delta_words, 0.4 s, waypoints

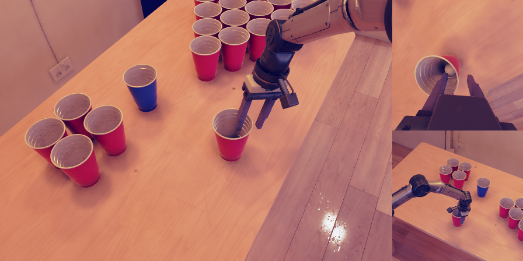R 97 573 473, -20 98 -5, 95 20 23, 42. Camera 674, -4 78 62, 100 5 0

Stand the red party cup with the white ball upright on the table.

R right 7 up 58 away 2 tipaway 0 open 38
